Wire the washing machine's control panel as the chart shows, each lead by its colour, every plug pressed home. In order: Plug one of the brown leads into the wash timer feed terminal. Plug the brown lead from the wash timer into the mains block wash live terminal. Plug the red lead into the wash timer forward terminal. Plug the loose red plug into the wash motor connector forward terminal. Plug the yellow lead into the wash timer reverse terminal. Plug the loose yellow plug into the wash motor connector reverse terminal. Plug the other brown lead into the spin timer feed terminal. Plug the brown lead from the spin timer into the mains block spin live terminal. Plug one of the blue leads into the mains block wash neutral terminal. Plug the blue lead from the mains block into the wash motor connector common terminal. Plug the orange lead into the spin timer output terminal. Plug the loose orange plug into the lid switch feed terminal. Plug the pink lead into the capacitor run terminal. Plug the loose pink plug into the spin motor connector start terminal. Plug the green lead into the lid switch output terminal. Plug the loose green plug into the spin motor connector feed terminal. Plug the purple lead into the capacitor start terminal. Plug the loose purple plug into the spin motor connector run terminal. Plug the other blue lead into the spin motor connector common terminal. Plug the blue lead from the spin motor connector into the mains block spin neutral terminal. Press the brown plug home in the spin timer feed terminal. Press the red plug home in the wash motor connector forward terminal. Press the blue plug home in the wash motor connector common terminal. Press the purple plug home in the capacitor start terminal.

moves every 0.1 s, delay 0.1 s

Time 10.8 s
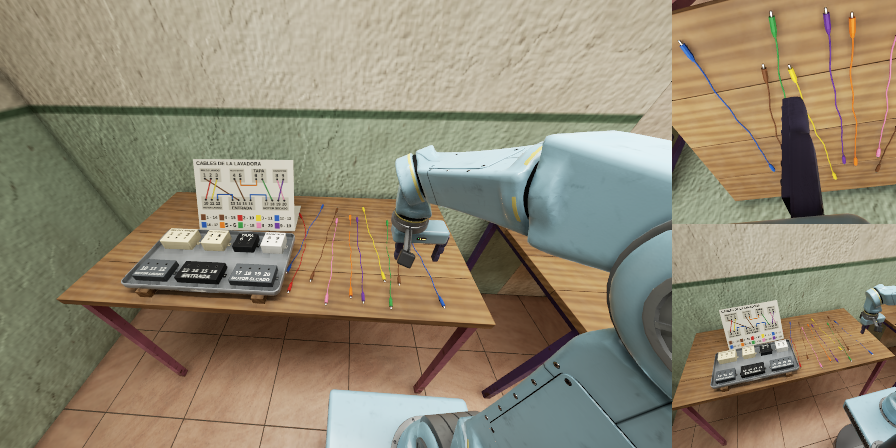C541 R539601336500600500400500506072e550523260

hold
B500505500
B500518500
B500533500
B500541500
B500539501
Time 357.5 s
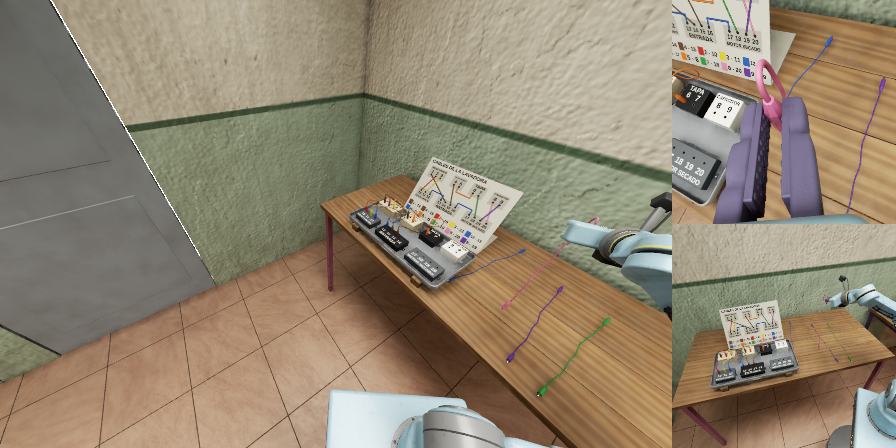C541 R648589347541539583590500456009e651613239

hold
hold
hold
hold
hold
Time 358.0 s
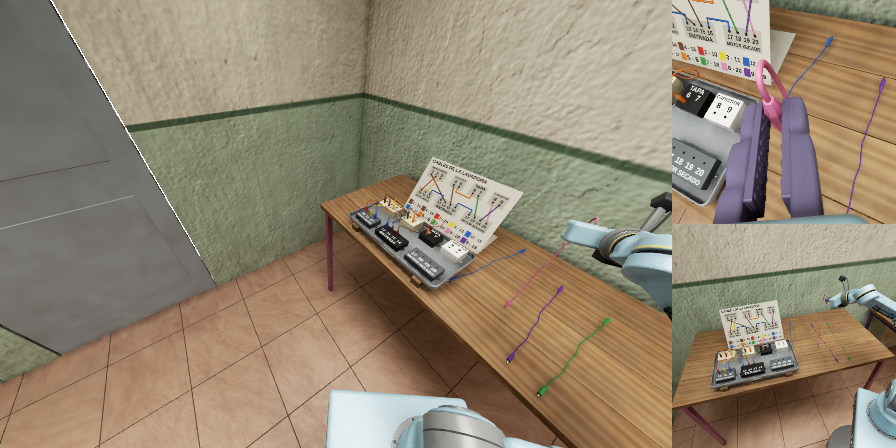C541 R648589347541539583590500456009e651613239

hold
hold
hold
hold
hold
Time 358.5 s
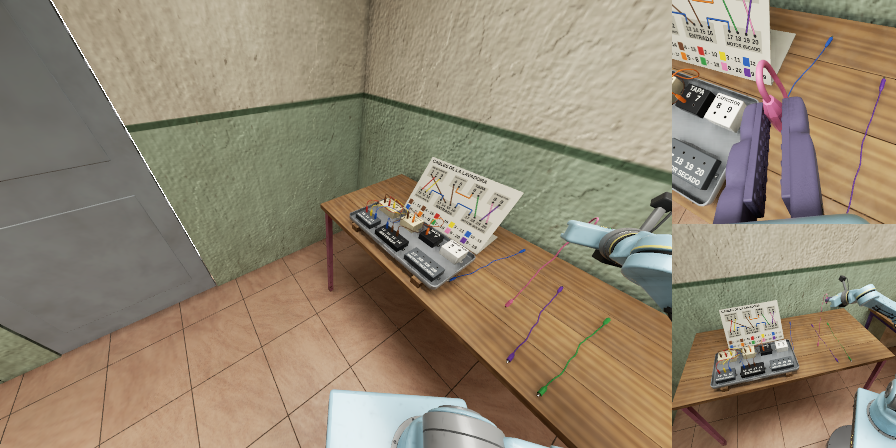C541 R648589347541539583590500456009e651613239

hold
hold
hold
hold
hold
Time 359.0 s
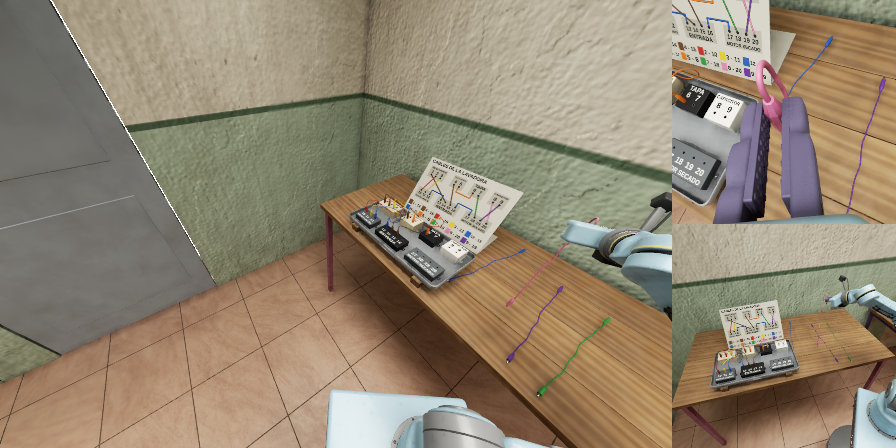C541 R648589347541539583590500456009e651613239

hold
hold
hold
hold
hold
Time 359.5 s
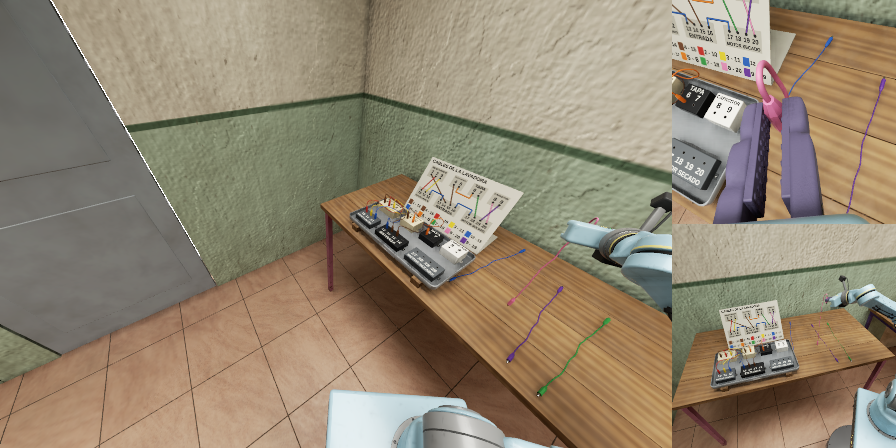C541 R648589347541539583590500456009e651613239

hold
hold
hold
hold
hold
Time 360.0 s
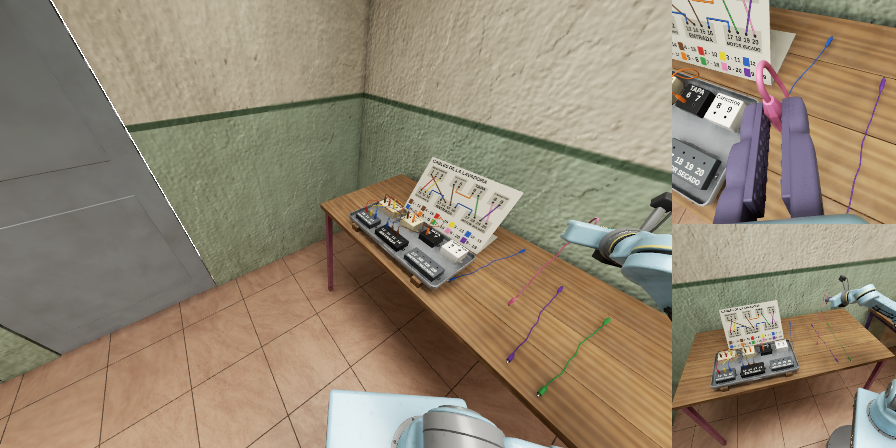C541 R648589347541539583590500456009e651613239

hold
hold
hold
hold
hold
